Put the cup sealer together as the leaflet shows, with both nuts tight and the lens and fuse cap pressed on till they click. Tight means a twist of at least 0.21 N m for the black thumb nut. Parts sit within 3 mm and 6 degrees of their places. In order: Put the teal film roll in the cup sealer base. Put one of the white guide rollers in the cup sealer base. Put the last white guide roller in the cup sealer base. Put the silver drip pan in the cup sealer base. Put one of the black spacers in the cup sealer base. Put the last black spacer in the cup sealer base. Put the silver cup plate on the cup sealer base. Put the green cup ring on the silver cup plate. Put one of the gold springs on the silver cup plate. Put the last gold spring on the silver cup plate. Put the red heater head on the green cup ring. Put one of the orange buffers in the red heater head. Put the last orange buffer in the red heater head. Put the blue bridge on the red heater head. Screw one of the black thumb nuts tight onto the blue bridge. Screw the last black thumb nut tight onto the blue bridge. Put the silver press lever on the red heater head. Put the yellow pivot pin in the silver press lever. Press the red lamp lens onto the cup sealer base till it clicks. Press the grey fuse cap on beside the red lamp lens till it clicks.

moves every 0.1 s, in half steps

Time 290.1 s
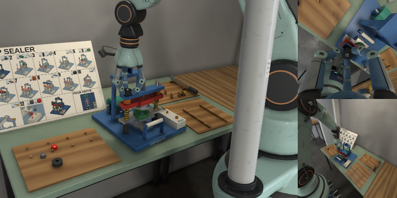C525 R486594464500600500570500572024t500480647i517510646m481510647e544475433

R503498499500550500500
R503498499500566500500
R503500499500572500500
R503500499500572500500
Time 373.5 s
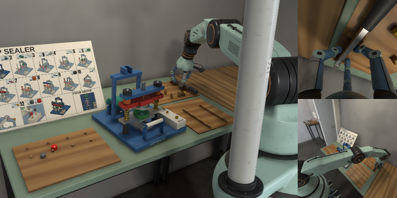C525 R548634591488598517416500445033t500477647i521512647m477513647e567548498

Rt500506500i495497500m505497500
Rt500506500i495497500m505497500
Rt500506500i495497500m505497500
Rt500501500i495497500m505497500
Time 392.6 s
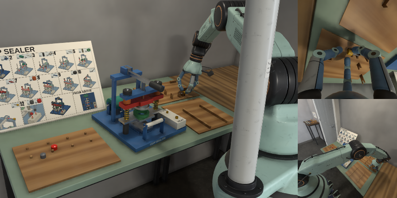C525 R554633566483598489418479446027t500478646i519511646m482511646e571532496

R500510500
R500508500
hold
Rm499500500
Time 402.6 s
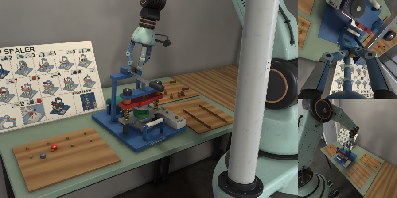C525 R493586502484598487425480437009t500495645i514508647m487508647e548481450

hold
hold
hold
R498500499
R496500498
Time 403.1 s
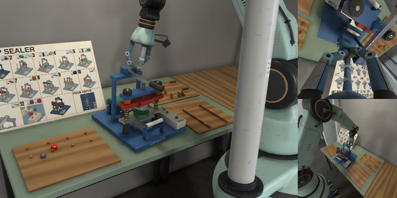C525 R492586501484598487425480437009t500495645i514508647m487508647e548481450

R496500498
R497500496
R497500496
R497500496
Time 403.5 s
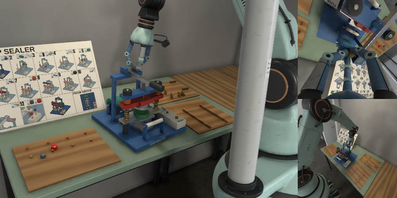C525 R492586501484598487425480437009t500495645i514508647m487508647e548481450

R496500498
R495498497
hold
R496500498
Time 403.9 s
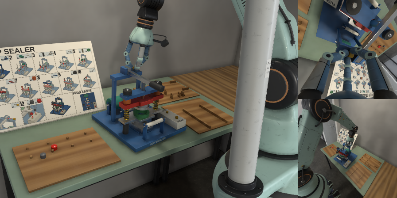C525 R491586500484598487425480437009t500495645i514508647m487508647e548481450

R497500496
hold
R498500499
R498500499
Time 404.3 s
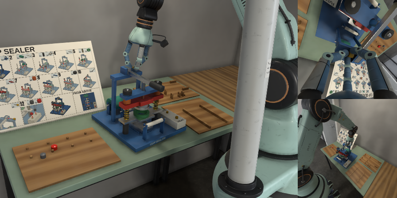C525 R490586500484598487425480437009t500495645i514508647m487508647e548481450

hold
hold
hold
hold
R499500497
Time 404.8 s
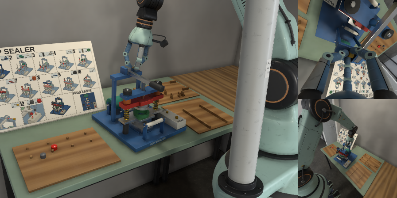C525 R490586500484598487425480437009t500495645i514508647m487508647e548481450

R499502497
hold
R498500499
hold
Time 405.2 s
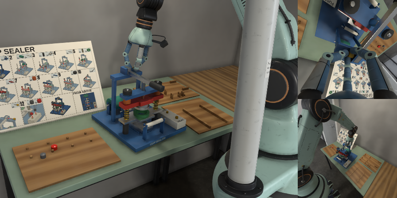C525 R490586499484598487425480437009t500495645i514508647m487508647e547481449

hold
R499500497
hold
hold
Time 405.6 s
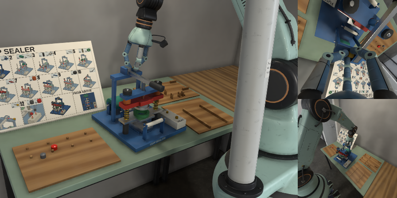C525 R490586499484598487425480437008t500495645i514508647m487507647e547480449

hold
Ri503501500m497501500
hold
Ri502502500m498502500
Ri503502500m498503500
Ri501501500m498504500
Rm498505500
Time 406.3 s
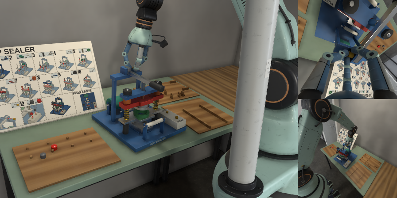C525 R490586499484598487425480437013t500495645i518510647m484508646e547480449

Rm498505501
Rm499505502
Rm500505501
Rm502504501
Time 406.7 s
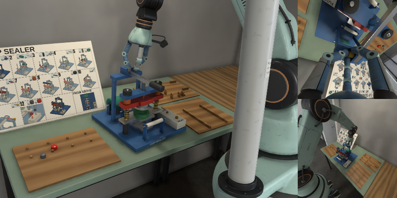C525 R490586499484598487425480437014t500495645i518510647m483509647e548480449

hold
R498500499m502503501
hold
Rm501502500
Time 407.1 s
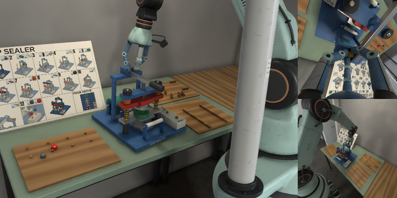C525 R490586499484598487425480437013t500495645i518510647m484509647e547480449

hold
R500500500m500503500
R502498501m499503500
R504496502m498503500
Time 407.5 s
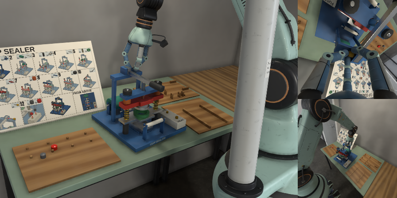C525 R490586499484598487425480437013t500495645i518510647m484510647e548480449

R507492504
R508486506m498501500
R506478505m499499500
R505474504m500499500
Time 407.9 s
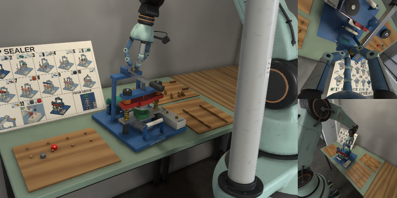C525 R492582500484598487425480437015t500495645i518510647m482511647e549479449

R505472504
R503478504
hold
hold
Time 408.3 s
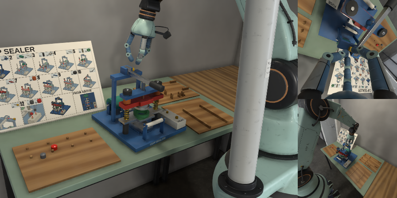C525 R492578501484598487425480437014t500495645i518510647m482510647e550478448

Ri500501500
hold
R500494500501502498500t500481502i503502500m497502500
R499484497501506498500i503502499
R493474488499514497500t500484501i503501499
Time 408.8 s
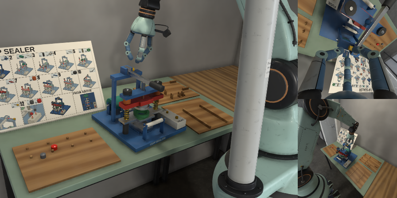C525 R492576501485598488423481439029t500479647i520512647m480512647e550478447

R483466476500524496500
R468472464500530496500
R451490449500532496500
R441504438501532494500
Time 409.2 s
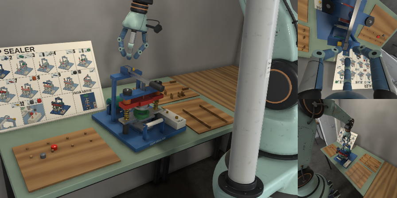C525 R484572491486599491411484458032t500476647i521512646m479512647e550475442

R438504432501532494500
R437504433500532496500
R436508435500532496500
R433514436500532496500
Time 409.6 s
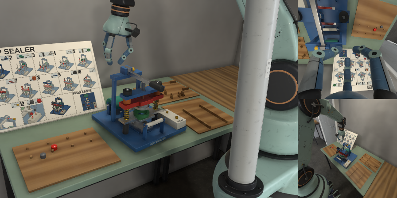C525 R470574477489599495403488480032t500476646i521512646m479512647e545476437

R433522436500532496500
R437528438500532496500
R438532441500532496500
R441540444500530496500
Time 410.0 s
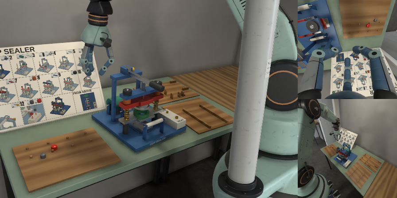C525 R457580464492600498400492504032t500476646i521512646m479512647e535480434

R444548446499530497500
R448556448499528497500
R452562452499526497500
R454564457500526496500
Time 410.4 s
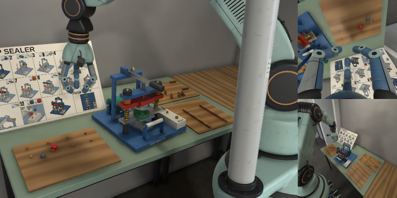C525 R446593453495600499403496525032t500476646i521512646m479512647e524488432

R453568459500526496500
R455568460501524498500
R457568461501522498500
R460564465499520497500
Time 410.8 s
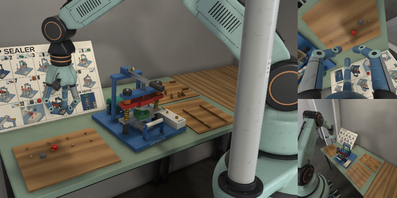C525 R436607445499600500409499541032t500476646i521512646m479512647e512499429

R463568466499518497500
R471570472500514500500
R481568480502510501500
R488560488500506500500
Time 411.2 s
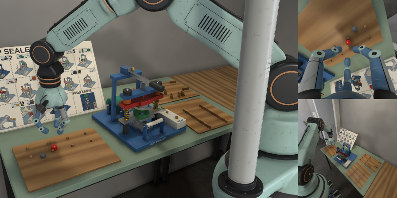C525 R431622439500600500414500550032t500476646i521512646m479512647e503511427

R492552494
R495542497
R498528499
R501518498
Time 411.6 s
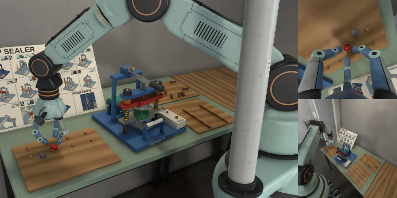C525 R430630438500600500414500551032t500476646i521512646m479512647e500517427

hold
R500502500
hold
hold
R500504500
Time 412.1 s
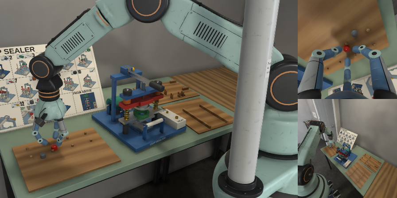C525 R430631438500600500414500551032t500476646i521512646m479512647e500518427

R502508501
R502512501
R504516500
R502518501
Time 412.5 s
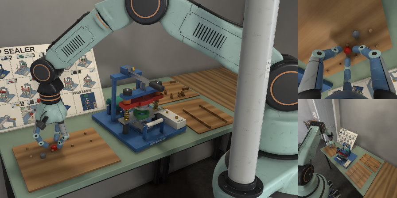C525 R430634438500600500414500551032t500476646i521512646m479512647e499519427

R502516501
R500512500
R500508500
hold
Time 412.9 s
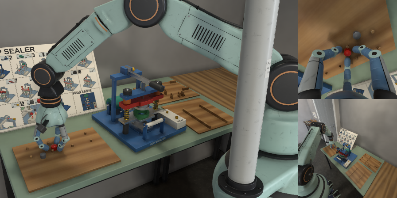C525 R430636439500600500414500551032t500476646i521512646m479512647e499521428

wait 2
Rt500505500i496498500m505497500
hold
Rt500505500i496498500
Rt500505500i496498500m505497499
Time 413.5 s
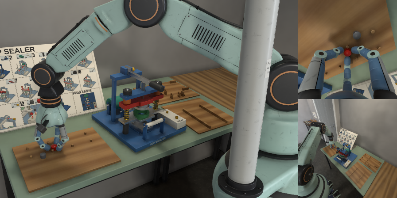C525 R430636439500600500414500551023t500481647i518510646m483510647e499521428

Rt500505500i496498500m505497499
Rt500505500i496498500m505497500
Rt500500499i500499500m502499500
Rt500506497i492495496m507496496
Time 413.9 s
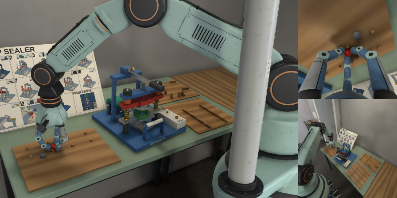C525 R430636439500600500414500551017t500484647i516509647m486508647e499521428

Rt500512494i485491491m514491491
Rt500517492i479488487m519489487
hold
Rt500515492
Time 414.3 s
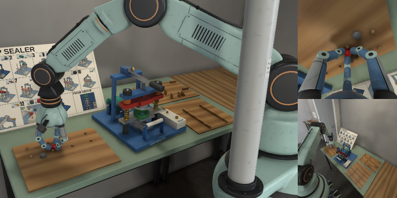C525 R430636439500600500414500551014t500486646i515508646m488507646e499521428

hold
hold
R500494500
R500486500
R500478500
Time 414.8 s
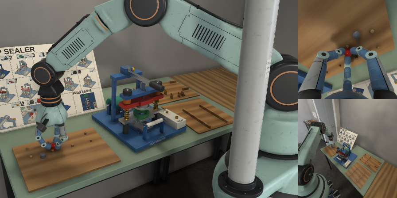C525 R430635439500600500414500551014t500486646i515508646m488507646e499520428

R500470500
R500466500
R500470500
R500480500
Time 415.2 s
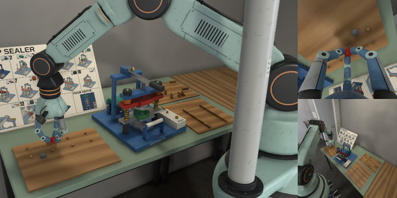C525 R430628439500600500414500551014t500486646i515508646m488507646e501515427

hold
hold
hold
R510484503
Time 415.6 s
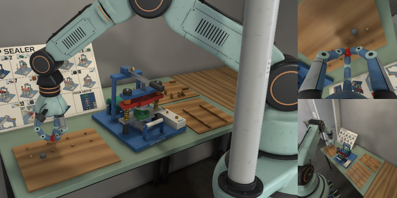C525 R430627439500600500414500550014t500486646i515508646m488507646e501515427

R522466506500498500500
R532444511500496500500
R542430514500494500500
R548418515500494500500
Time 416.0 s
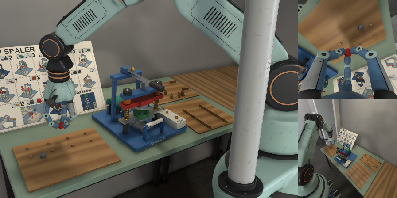C525 R438614441499600500412499547014t500486646i515508646m488507646e508504428

R551416514501494498500
R555418516501494498500
R561422517499492497500
R570426517499492497500
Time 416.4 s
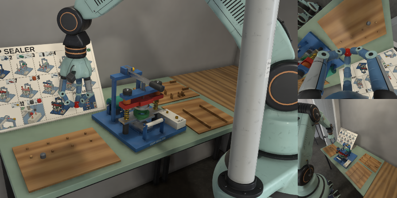C525 R451596444499600500410499543014t500486646i515508646m488507646e521489428

R573434516499492497500
R578438514500492500500
R580444515500492500500
R584450515499492497500
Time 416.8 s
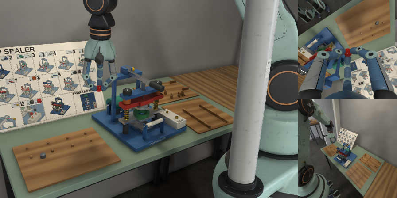C525 R468583448499600500407499537014t500486646i515508646m488507646e537476427

R590454515499492497500i479489487m517490489
R592460521501492498500
R595464529501492498500
R591474536499490497500
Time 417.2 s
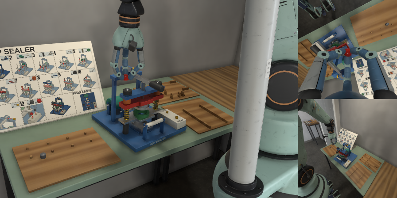C525 R488575453499600500405499531014t500486646i514508646m488507646e555468424

R590484544499490497500
R586494551499492497500
R582498556501492498500
R583502558501490498500
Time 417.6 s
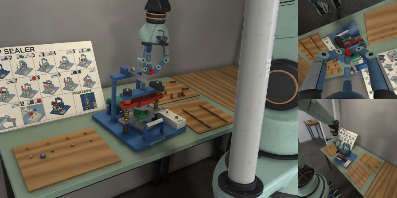C525 R504574462499600500403499525014t500486646i514508646m488507646e566465422

R585504558501490498500
R584504555501492498500
R584506557502492496500
R580516555502492496500
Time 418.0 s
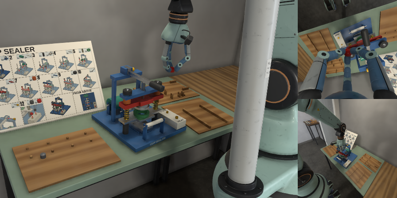C525 R525575476499600500402499518014t500486646i514508646m488507646e571464420

R574530550501494498500
R558552542501496498500
R540572533
R523580522
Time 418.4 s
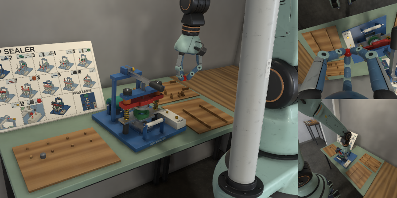C525 R536587484500600499401500515014t500486646i514508646m488507646e569465427

R509576513
R502570505
R497566501
R495560502
